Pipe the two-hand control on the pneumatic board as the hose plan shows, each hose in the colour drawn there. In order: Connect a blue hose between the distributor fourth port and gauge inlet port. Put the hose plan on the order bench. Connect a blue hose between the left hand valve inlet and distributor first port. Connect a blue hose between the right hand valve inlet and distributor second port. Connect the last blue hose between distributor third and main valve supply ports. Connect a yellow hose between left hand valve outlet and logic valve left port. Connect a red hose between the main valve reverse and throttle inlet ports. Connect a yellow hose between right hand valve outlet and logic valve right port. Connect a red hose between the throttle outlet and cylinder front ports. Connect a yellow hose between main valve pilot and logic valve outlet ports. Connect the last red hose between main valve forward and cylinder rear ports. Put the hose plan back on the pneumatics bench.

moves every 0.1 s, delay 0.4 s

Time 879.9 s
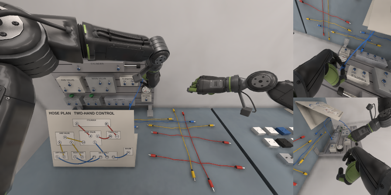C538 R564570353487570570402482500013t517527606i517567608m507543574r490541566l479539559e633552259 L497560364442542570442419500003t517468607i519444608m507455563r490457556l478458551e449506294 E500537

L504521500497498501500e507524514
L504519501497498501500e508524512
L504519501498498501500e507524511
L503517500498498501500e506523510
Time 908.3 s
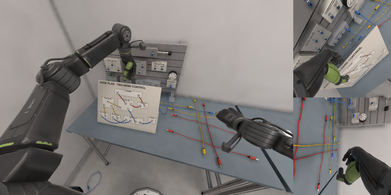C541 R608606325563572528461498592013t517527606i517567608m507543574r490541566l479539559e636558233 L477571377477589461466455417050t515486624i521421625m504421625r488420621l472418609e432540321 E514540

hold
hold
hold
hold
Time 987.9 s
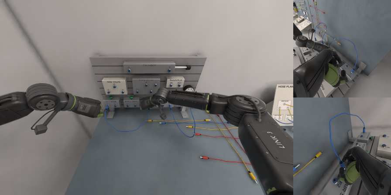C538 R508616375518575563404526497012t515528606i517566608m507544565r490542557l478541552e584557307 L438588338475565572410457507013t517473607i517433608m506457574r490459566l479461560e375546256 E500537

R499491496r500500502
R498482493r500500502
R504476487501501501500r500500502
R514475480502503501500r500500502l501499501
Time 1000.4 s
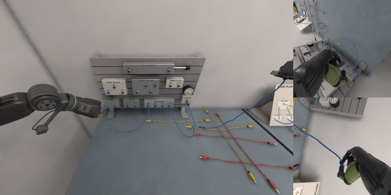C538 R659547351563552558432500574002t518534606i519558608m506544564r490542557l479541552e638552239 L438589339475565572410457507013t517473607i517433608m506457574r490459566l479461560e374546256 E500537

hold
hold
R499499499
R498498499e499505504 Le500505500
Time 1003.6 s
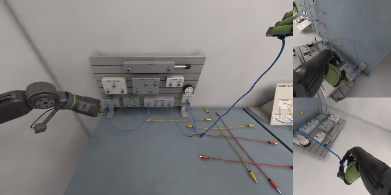C538 R598505334515535592401500516002t518534606i519558608m506544564r490542557l478542551e636544247 L438587339475565572410457507013t517473607i517433608m506457574r490459566l479461560e374545256 E500537

R467502501499496500500
R467501501499496500500
R467501501500496500500e495490511
R468501501500497501500
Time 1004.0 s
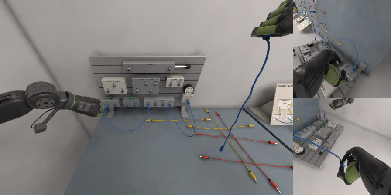C538 R583506332508535593400500509002t518534606i519558608m506544564r490542557l478542551e635542249 L438587339475565572410457507013t517473607i517433608m506457574r490459566l479461560e374545256 E500537

R471501500500497501500
R474502501500497500500
R481501500500498500500
R488500500
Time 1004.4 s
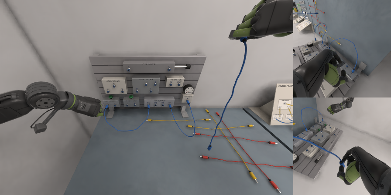C538 R569507333503536593400500503002t518534606i519558608m506544564r490542557l478542551e633539255 L438587339475565572410457507013t517473607i517433608m506457574r490459566l479461560e374545256 E500537

R495499499500499500500
hold
R500499498
hold
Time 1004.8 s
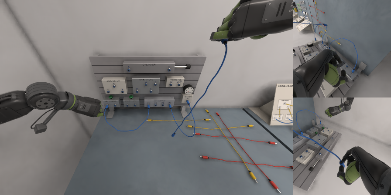C538 R558508334499537593400500499002t518534606i519558608m506544564r490542557l478542551e631536260 L438587339475565572410457507013t517473607i517433608m506457574r490459566l479461560e374545256 E500537

hold
hold
hold
hold
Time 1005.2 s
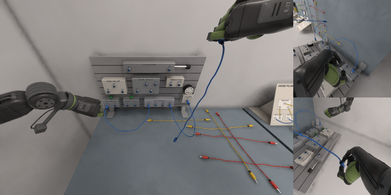C538 R557508334499537593400500498002t518534606i519558608m506544564r490542557l478542551e630536260 L438587339475565572410457507013t517473607i517433608m506457574r490459566l479461560e374545256 E500537

hold
hold
hold
hold
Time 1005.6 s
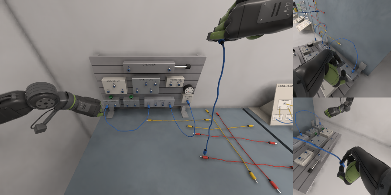C538 R557508334498537593400500498002t518534606i519558608m506544564r490542557l478542551e630536260 L438587339475565572410457507013t517473607i517433608m506457574r490459566l479461560e374545256 E500537

hold
hold
hold
hold
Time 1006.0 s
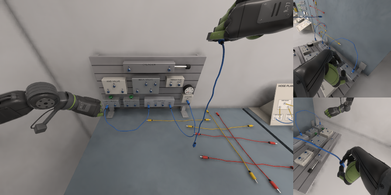C538 R557508334498537593400500498002t518534606i519558608m506544564r490542557l478542551e630536260 L438587339475565572410457507013t517473607i517433608m506457574r490459566l479461560e374545256 E500537

hold
hold
hold
hold
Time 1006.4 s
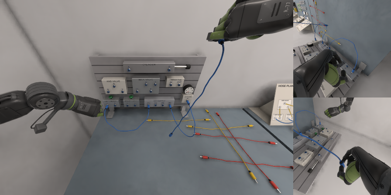C538 R557508334498537593400500498002t518534606i519558608m506544564r490542557l478542551e630536260 L438587339475565572410457507013t517473607i517433608m506457574r490459566l479461560e374545256 E500537

hold
hold
hold
hold
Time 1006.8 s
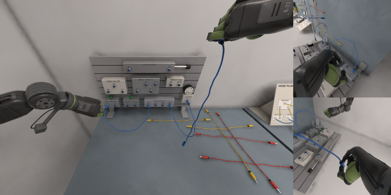C538 R557508334498537593400500498002t518534606i519558608m506544564r490542557l478542551e630536260 L438587339475565572410457507013t517473607i517433608m506457574r490459566l479461560e374545256 E500537

hold
hold
hold
hold
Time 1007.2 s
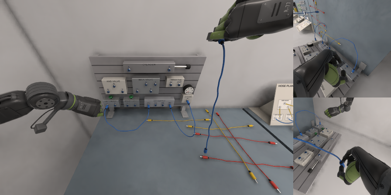C538 R557508334498537593400500498002t518534606i519558608m506544564r490542557l478542551e630536260 L438587339475565572410457507013t517473607i517433608m506457574r490459566l479461560e374545256 E500537

hold
hold
hold
hold
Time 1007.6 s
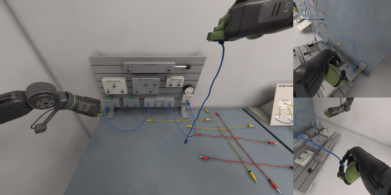C538 R557508334498537593400500498002t518534606i519558608m506544564r490542557l478542551e630536260 L438587339475565572410457507013t517473607i517433608m506457574r490459566l479461560e374545256 E500537

hold
hold
hold
hold
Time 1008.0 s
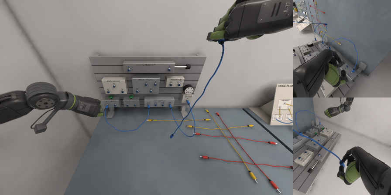C538 R557508334498537593400500498002t518534606i519558608m506544564r490542557l478542551e630536260 L438587339475565572410457507013t517473607i517433608m506457574r490459566l479461560e374545256 E500537

hold
hold
hold
hold
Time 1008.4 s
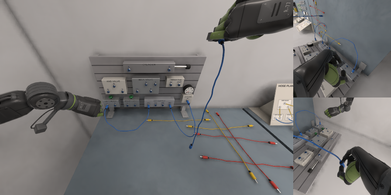C538 R557508334498537593400500498002t518534606i519558608m506544564r490542557l478542551e630536260 L438587339475565572410457507013t517473607i517433608m506457574r490459566l479461560e374545256 E500537

hold
hold
hold
hold
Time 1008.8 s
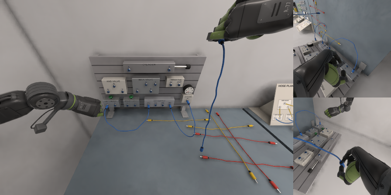C538 R557508334498537593400500498002t518534606i519558608m506544564r490542557l478542551e630536260 L438587339475565572410457507013t517473607i517433608m506457574r490459566l479461560e374545256 E500537

hold
hold
hold
hold
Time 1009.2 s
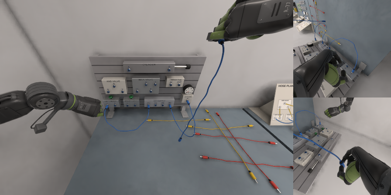C538 R557508334498537593400500498002t518534606i519558608m506544564r490542557l478542551e630536260 L438587339475565572410457507013t517473607i517433608m506457574r490459566l479461560e374545256 E500537

hold
hold
hold
hold
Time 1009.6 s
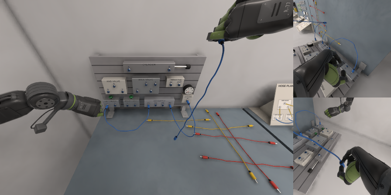C538 R557508334498537593400500498002t518534606i519558608m506544564r490542557l478542551e630536260 L438587339475565572410457507013t517473607i517433608m506457574r490459566l479461560e374545256 E500537

hold
hold
hold
hold
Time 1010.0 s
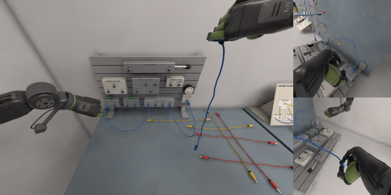C538 R557508334498537593400500498002t518534606i519558608m506544564r490542557l478542551e630536260 L438587339475565572410457507013t517473607i517433608m506457574r490459566l479461560e374545256 E500537

hold
hold
hold
hold
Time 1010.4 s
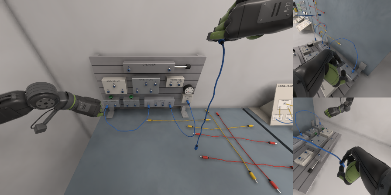C538 R557508334498537593400500498002t518534606i519558608m506544564r490542557l478542551e630536260 L438587339475565572410457507013t517473607i517433608m506457574r490459566l479461560e374545256 E500537

hold
hold
hold
hold
